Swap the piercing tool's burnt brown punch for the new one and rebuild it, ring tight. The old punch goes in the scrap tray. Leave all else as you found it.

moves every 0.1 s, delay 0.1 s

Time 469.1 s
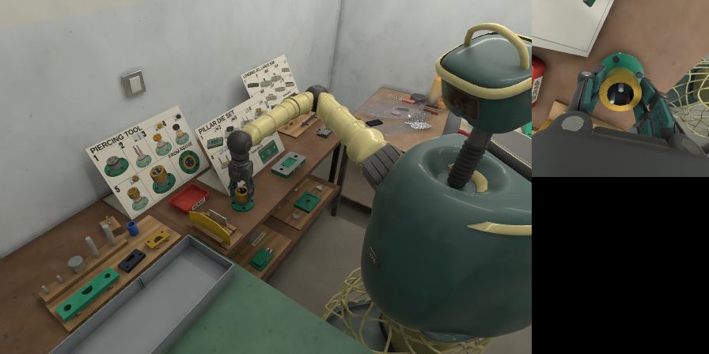C539 R474700475500600499595500469055e551644567

R501495500500489500500
R501495500501488500500
R501495499501483500500
R501495499500478500500
R501495500500473500500
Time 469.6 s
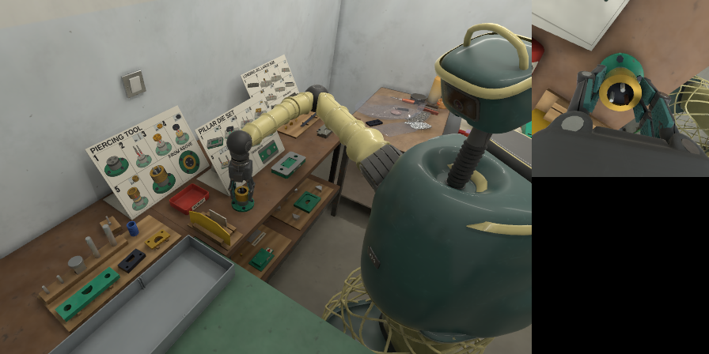C539 R474700475500600500599500490055e551644567

R501495499500469500500
R501495499500467500500
R501495499500467500500
R501495499500467500500
R501495499500467500500
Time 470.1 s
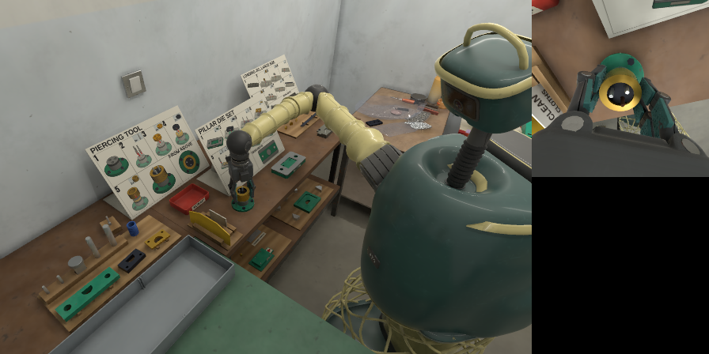C539 R474700475500600500587500549055e551644567

R501495499500467500500
R501495499500467500500
R501495499500467500500
R501495499500468500500
R501495499500468500500
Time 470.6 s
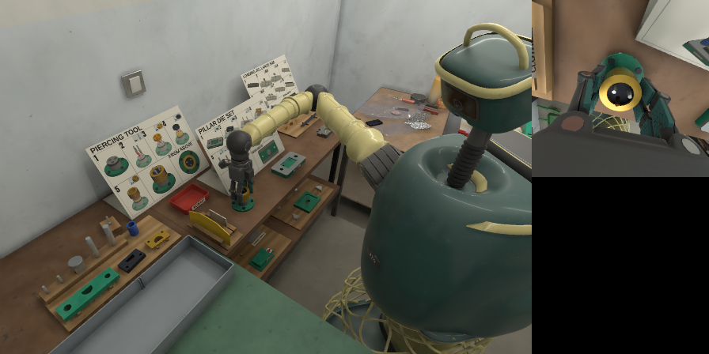C539 R474700475501600500548500588055e551644567

R501495499500467500500
R501495499500467500500
R501495499500468500500
R501495499500468500500
R501496499499468500500
